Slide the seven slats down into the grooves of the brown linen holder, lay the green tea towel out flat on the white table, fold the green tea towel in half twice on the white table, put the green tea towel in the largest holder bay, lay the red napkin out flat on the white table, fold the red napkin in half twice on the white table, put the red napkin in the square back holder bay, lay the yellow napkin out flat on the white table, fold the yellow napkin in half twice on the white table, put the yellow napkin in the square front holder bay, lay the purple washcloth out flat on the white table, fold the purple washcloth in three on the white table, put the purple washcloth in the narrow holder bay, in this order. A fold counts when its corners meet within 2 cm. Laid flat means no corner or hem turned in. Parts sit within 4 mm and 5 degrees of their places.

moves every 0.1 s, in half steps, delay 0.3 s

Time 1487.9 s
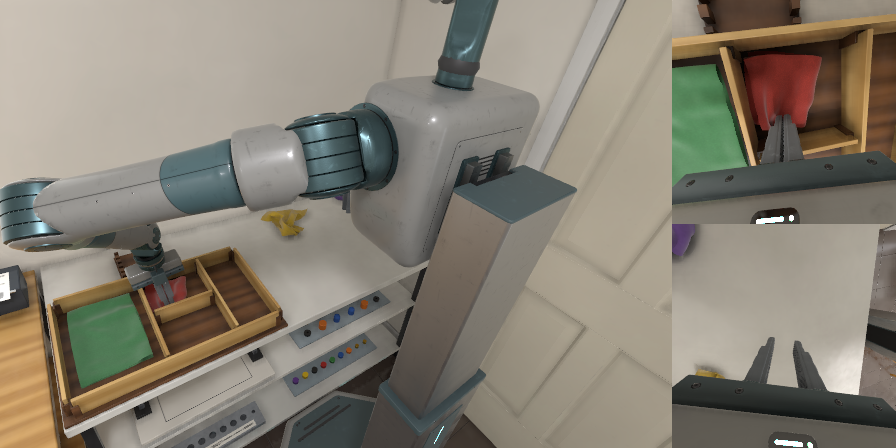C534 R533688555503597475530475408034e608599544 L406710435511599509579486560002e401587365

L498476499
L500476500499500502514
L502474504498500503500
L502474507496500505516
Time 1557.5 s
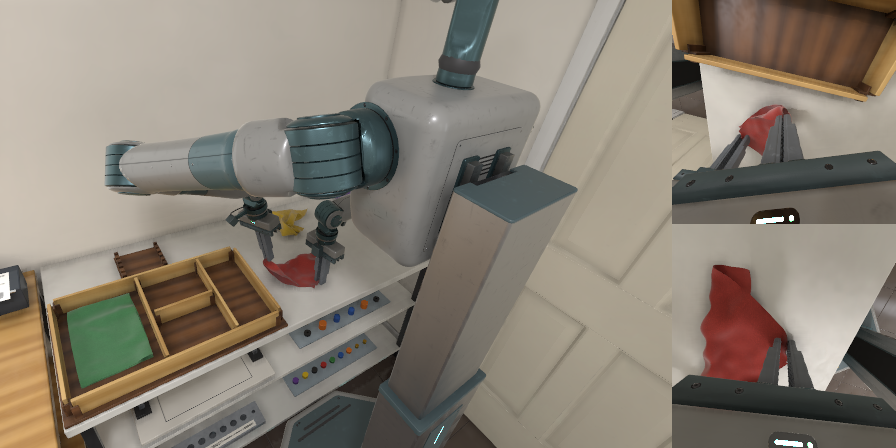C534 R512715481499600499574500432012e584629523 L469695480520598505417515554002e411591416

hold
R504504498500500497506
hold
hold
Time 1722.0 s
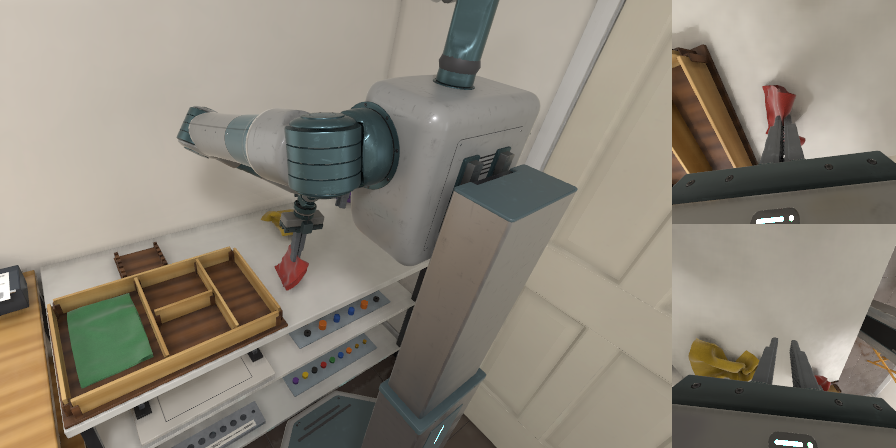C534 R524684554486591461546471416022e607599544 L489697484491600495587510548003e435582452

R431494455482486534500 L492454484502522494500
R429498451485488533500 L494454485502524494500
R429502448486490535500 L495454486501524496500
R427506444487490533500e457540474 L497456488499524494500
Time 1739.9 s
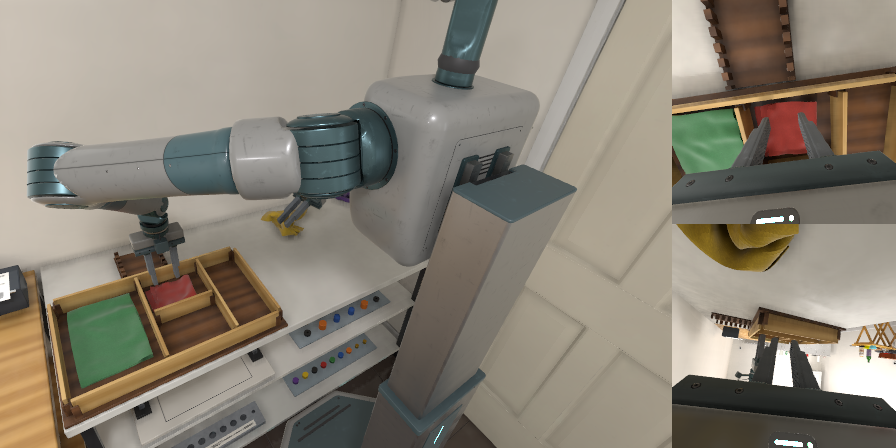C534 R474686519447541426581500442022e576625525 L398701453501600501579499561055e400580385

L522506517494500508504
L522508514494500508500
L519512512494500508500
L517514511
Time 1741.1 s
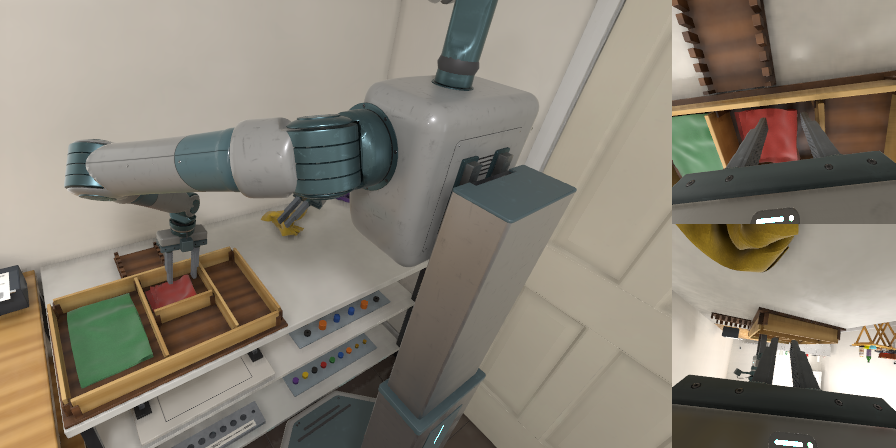C534 R474686519447541426581500442022e576625525 L405708460491599492579512560059e404585400

L492500491
L492500491
L490498490
L490498490
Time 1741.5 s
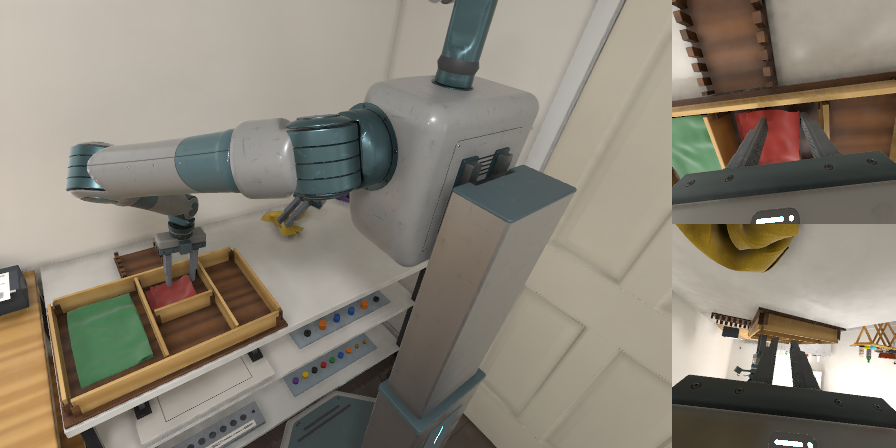C534 R474687519447541426581500442022e576625525 L404709459491599492579512560059e404586400

L490498490
L490498490
L490498490
L490498490
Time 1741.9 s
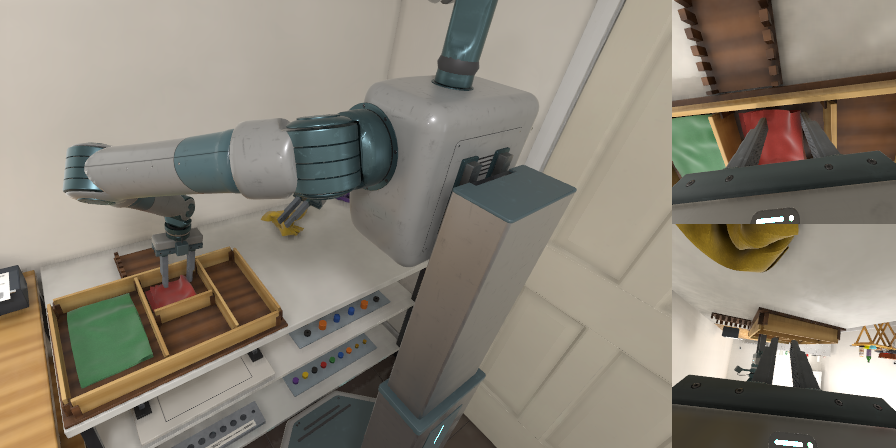C534 R474687519447541426581500442022e576625525 L402709458491599493579512560059e404586399

L492498491
L493498492
hold
hold
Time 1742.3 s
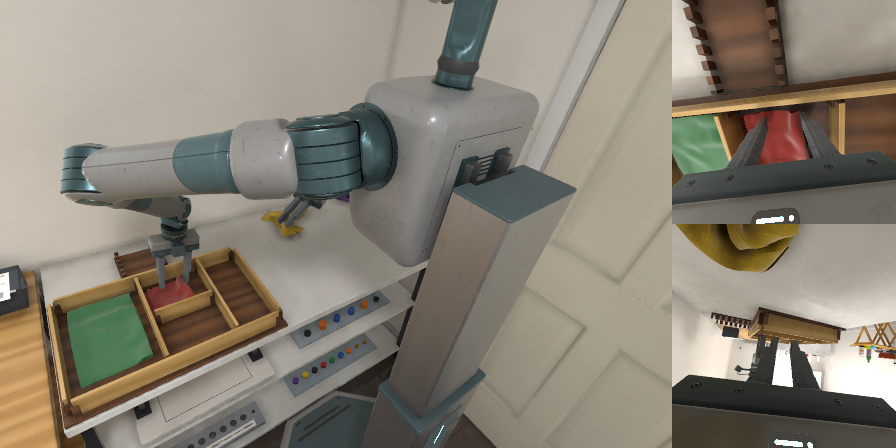C534 R474686519447541426581500442022e576625525 L400710456491599493579512560059e403586397

L501498498
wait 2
L503496500500500500503
L503494500500500500495
L503490500
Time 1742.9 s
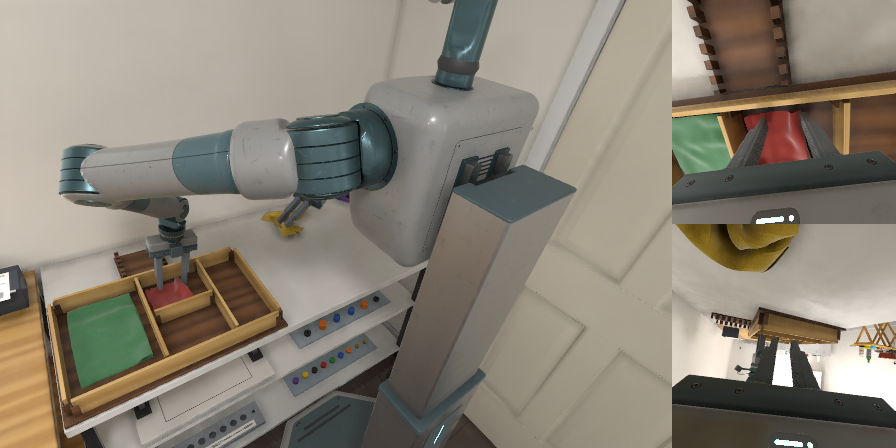C534 R474687519447541426581500442022e576625525 L399710456491599493579512560059e403586397

L503488500502500501488
L503486500
L503488500500500500496
L501492498
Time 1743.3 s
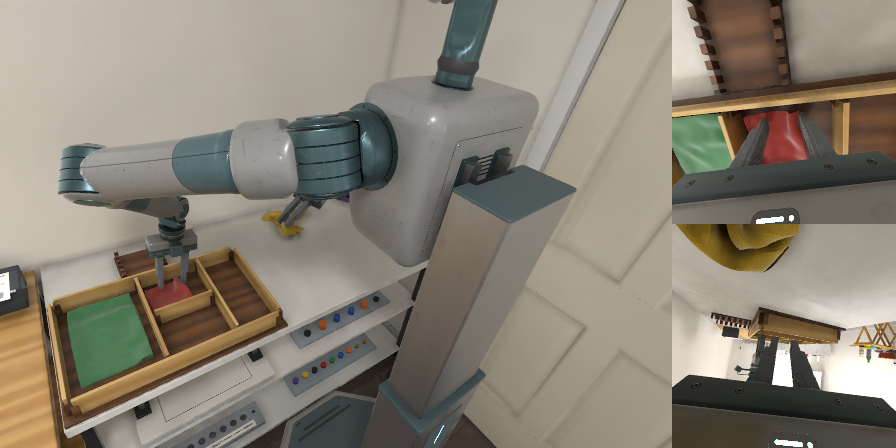C534 R474687519447541426581500442022e576625525 L399709456491599493579512560049e403586396

L500496497500500500497
L498498496
L496500495
L498504496
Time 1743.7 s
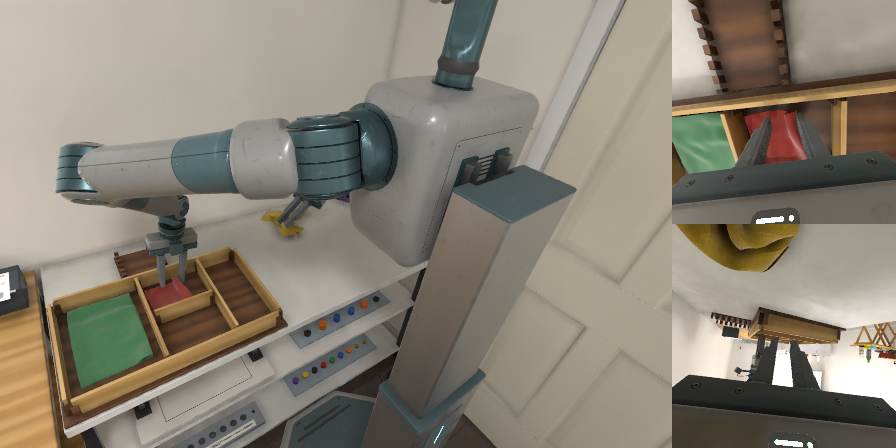C534 R474686519447541426581500442022e576625525 L399708456491599493579512560045e403585396

L500508497
L501510498501500498500
L504510498501500498503
L502510497502500497500
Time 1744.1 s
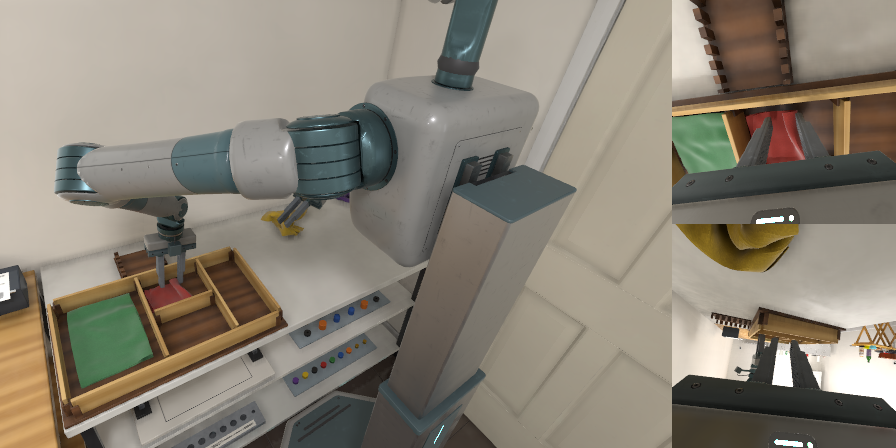C534 R474686519447541426581500442022e576625525 L399708455491599493579512560042e403585395

L502508497502500497495
L501506498504500495500
L500504500505500494500e501502498
L500502500506500492500
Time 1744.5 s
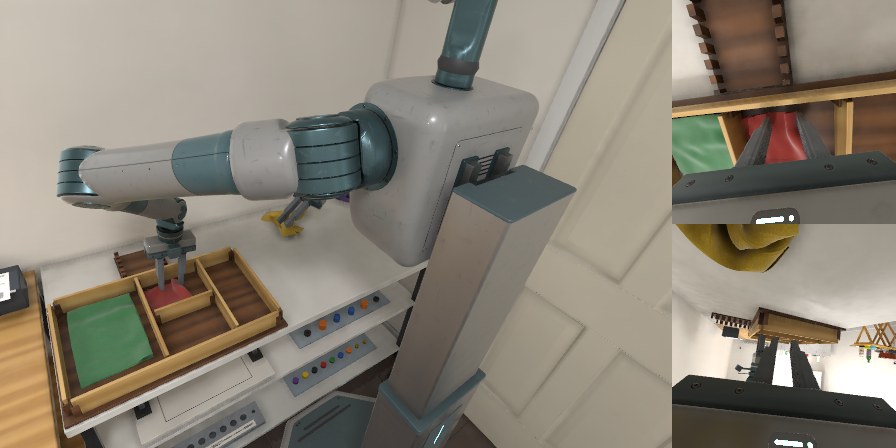C534 R474687519447541426581500442022e576625525 L399710455492600494579510561045e403586395

L500500497506500492504
hold
L501498496504500495504
L500498497
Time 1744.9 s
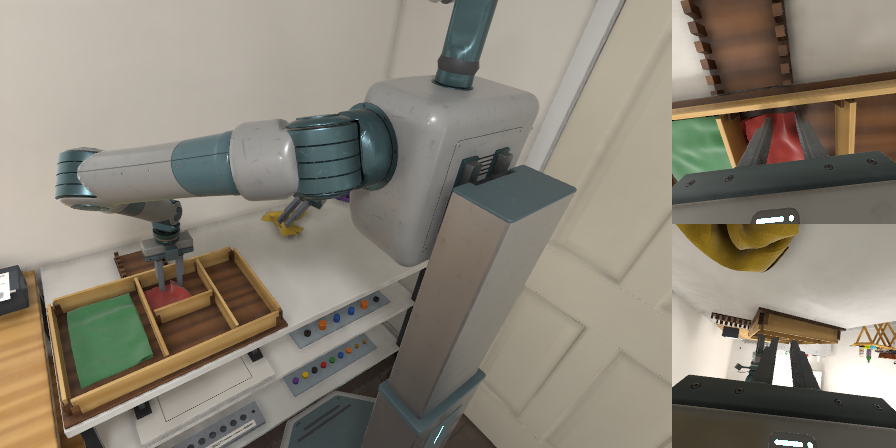C534 R474686519447541426581500442022e576625525 L399711455496600497579505561041e403587394

L498498496501500498504
L498498496
L496498495502500501504
L496498495
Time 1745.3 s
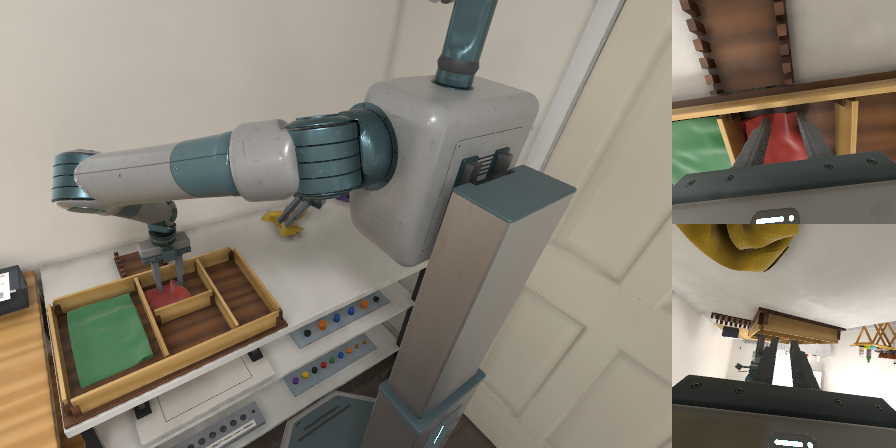C534 R474686519447541426581500442022e576625525 L398711455499600498579502561053e403587392

L496498495500500500505
L498498496
L498498496500500500504
L498498496
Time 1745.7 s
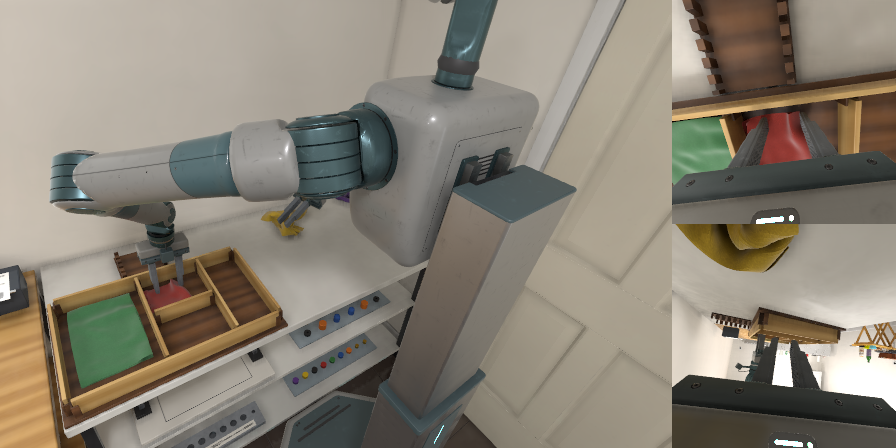C534 R474687519447541426581500442022e576625525 L397712454499600499579502561062e402587391

L496498495500500500504
L496496495
L496496495500500500504
L498496496
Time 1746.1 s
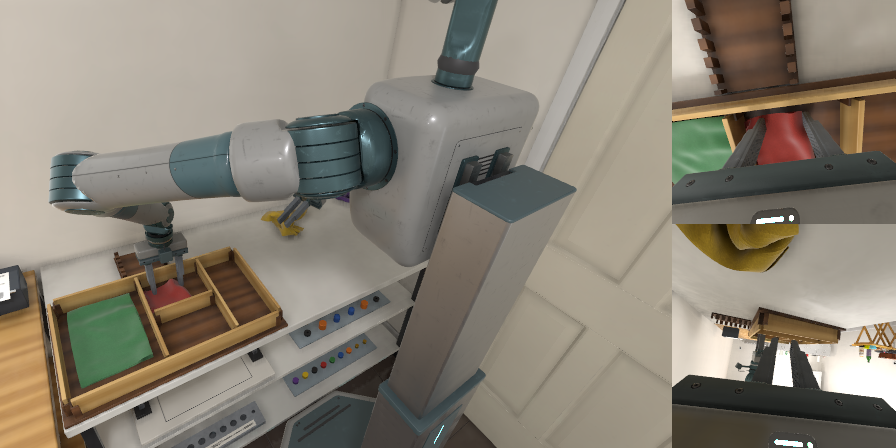C534 R474687519447541426581500442022e576625525 L397712453499600499579501561066e402587391

L498498496500500500503
L498496496
L499494494
L500490497
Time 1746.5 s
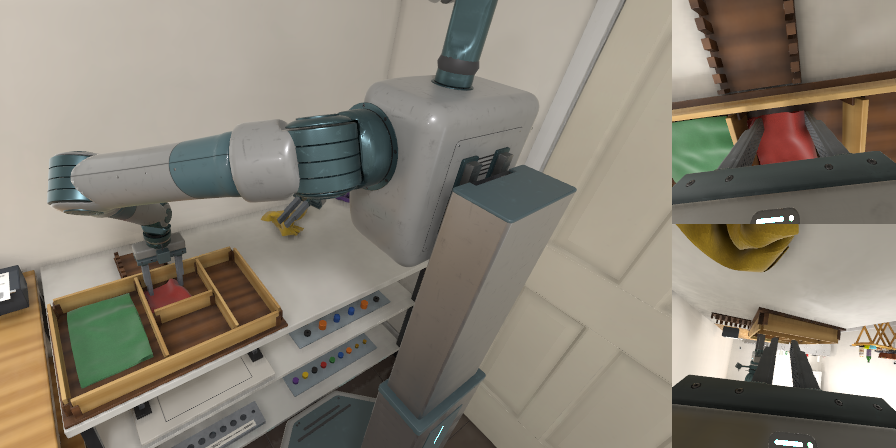C534 R474686519447541426581500442022e576625525 L396712453499600499579501561074e402587390

L500484497
L501480498
L501476498502500501504
L503474500
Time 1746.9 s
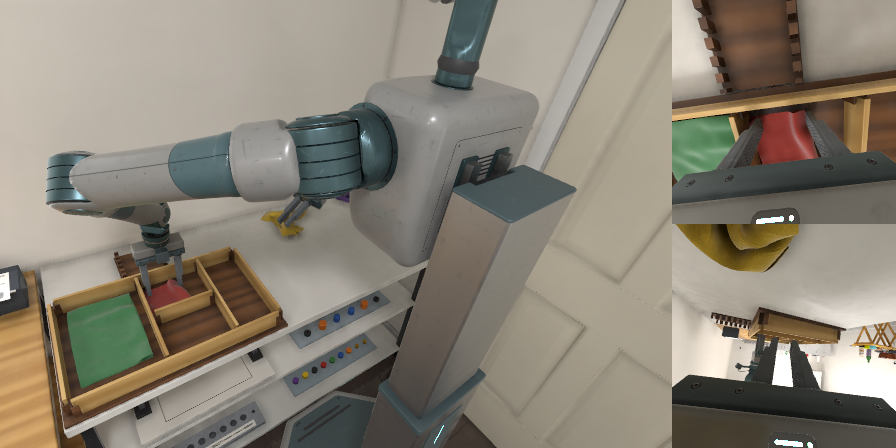C534 R474686519447541426581500442022e576625525 L395711452499600499579501561077e402586390

L503472500500500500497
L503472500
L503476500
L503480500
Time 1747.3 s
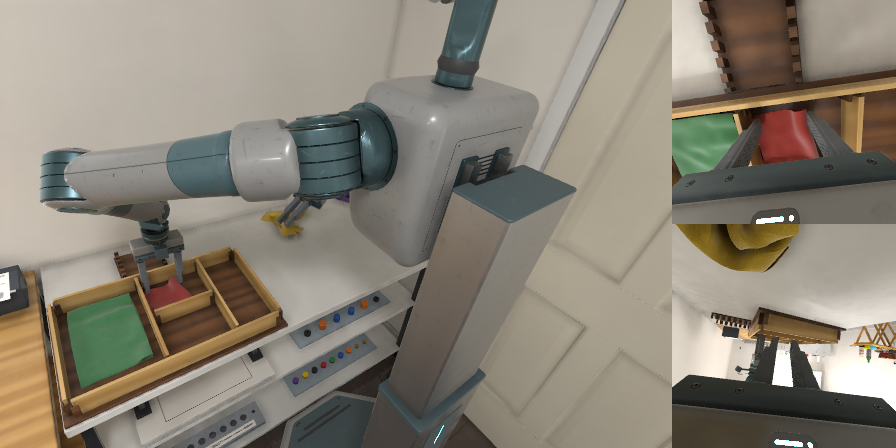C534 R474687519447541426581500442022e576625525 L395707452499600499579501561078e401584388

L503486500
L501490498
hold
hold
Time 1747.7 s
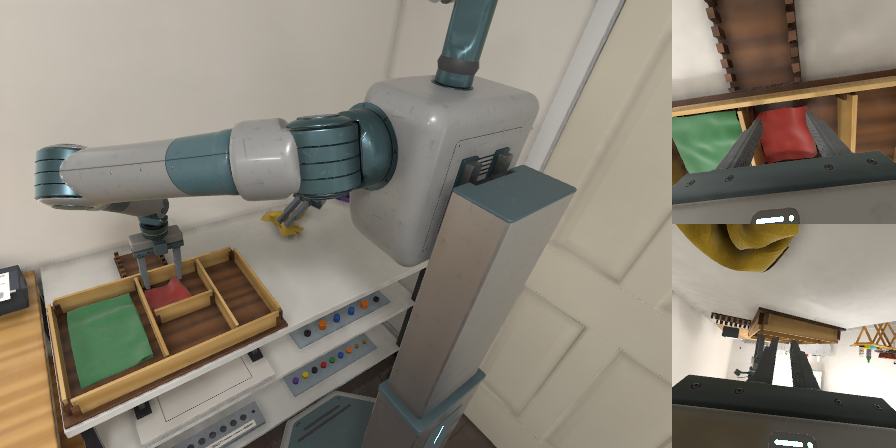C534 R474687519447541426581500442022e576625525 L395704452499600499579501561078e400582387

hold
L505500496500498500494
L508502493500498500477
L513508487503500500500
L513512483503500500488
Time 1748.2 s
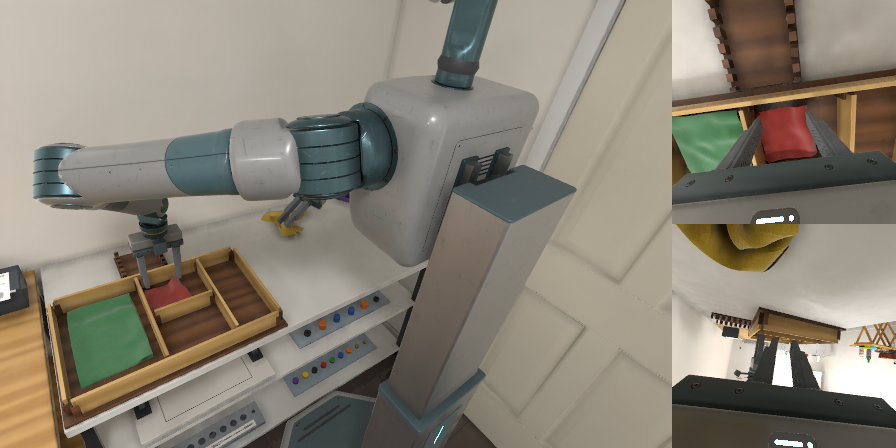C534 R474686519447541426581500442022e576625525 L395703452499600499579501561078e400582386

L515516481
L515516481501500498497e501506498
L511516486
L506514492
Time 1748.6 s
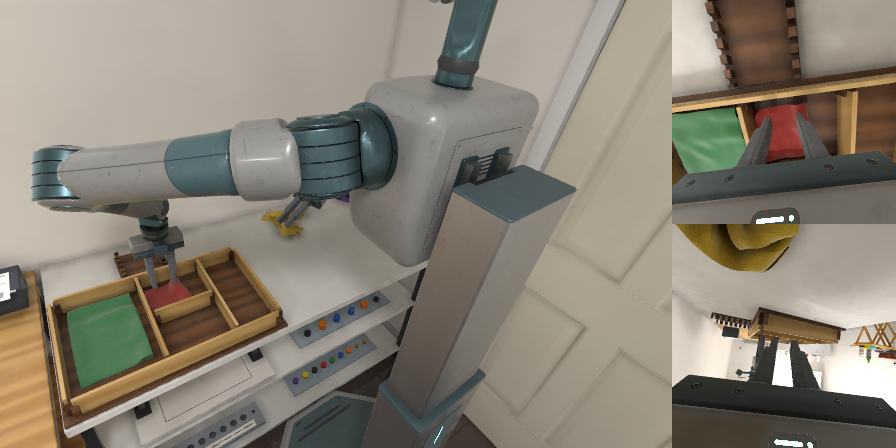C534 R474687519447541426581500442022e576625525 L396704451499600500579500561043e400582385

L504514498
L504516498
L503514500
L503512500
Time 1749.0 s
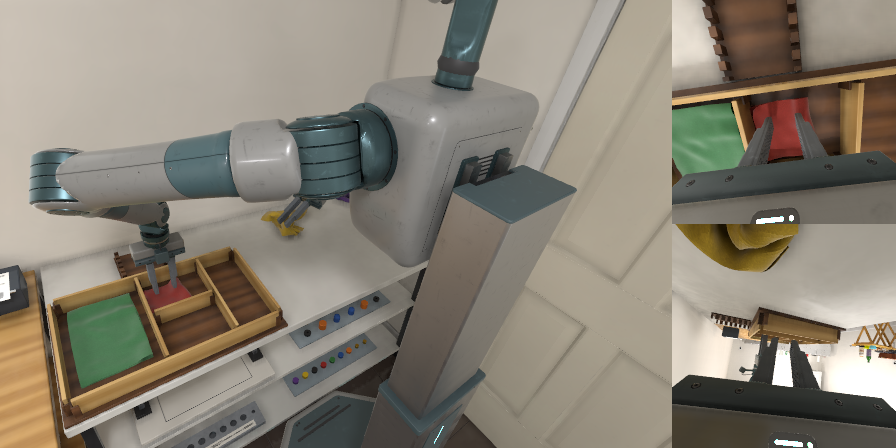C534 R474687519447541426581500442022e576625525 L398707448500600500579500561040e400583384

L506510502
L508512503
L510504507
L511500508
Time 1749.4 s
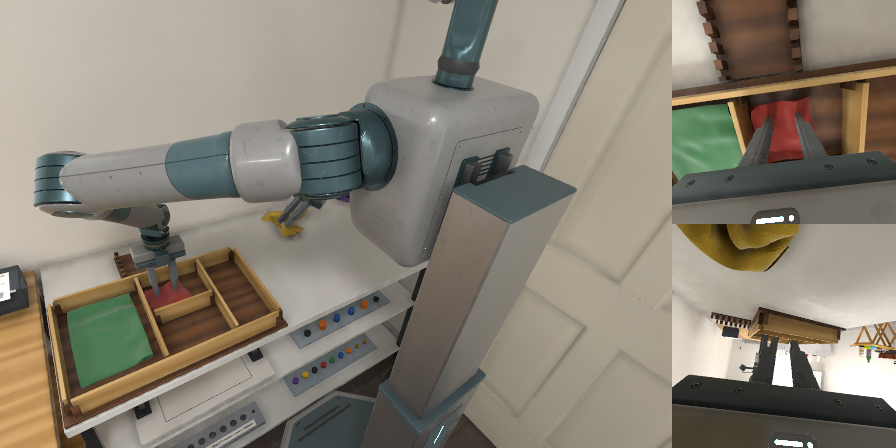C534 R474686519447541426581500442022e576625525 L398710448501600500579499561040e401585385

L514498508
L514498508
L514498508
L514498508
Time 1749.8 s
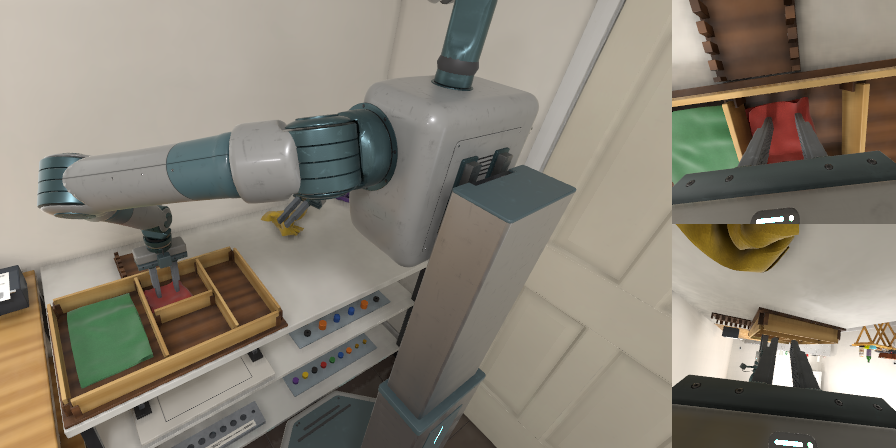C534 R474687519447541426581500442022e576625525 L399711449500600500579499561040e401586386

L513498510
L511498508
L510496507
L508494503
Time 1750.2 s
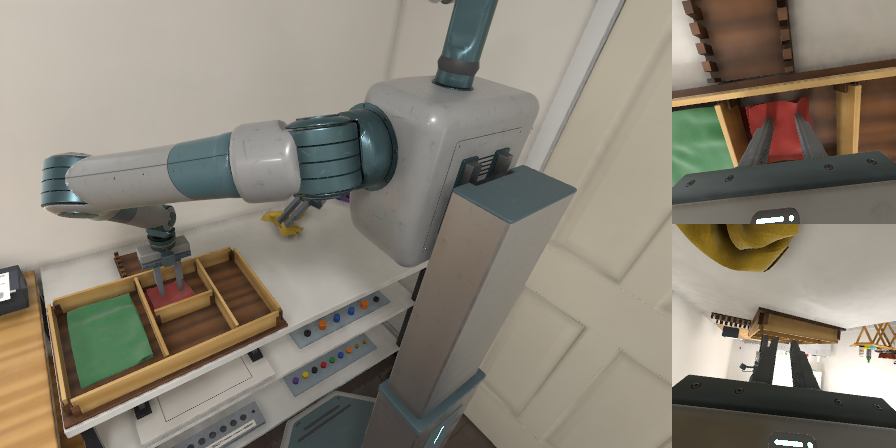C534 R474687519447541426581500442022e576625525 L401711451500600500579499561040e402586387

L506488502
L504480498
L504474498
L502470497
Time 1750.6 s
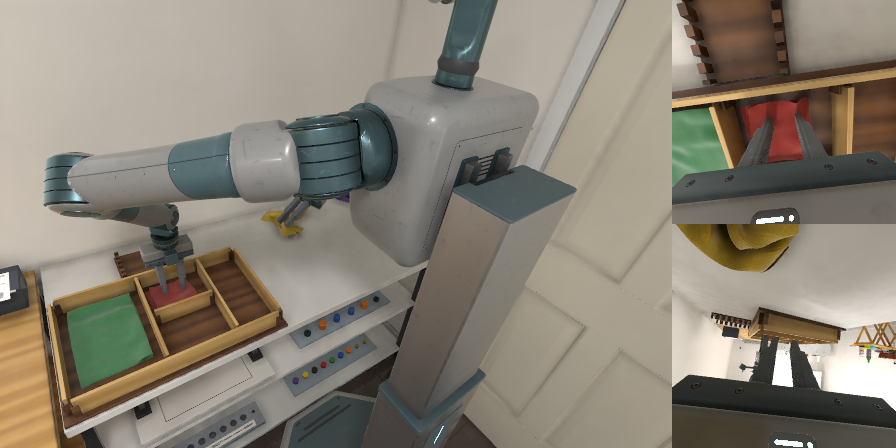C534 R474686519447541426581500442022e576625525 L402711452500600500579500561040e402587388

L500466497
L498464496
L498462493
L497462490
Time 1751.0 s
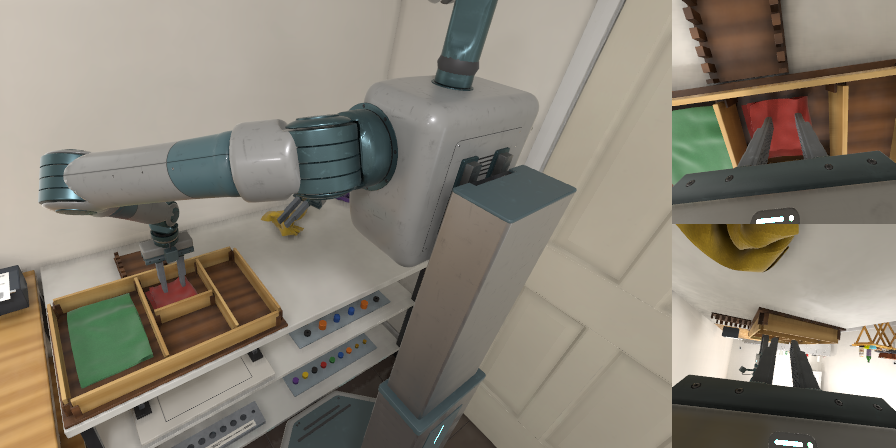C534 R474686519447541426581500442022e576625525 L402709452500600500579500561040e401585387

L496466492
L496474495
hold
L501492498
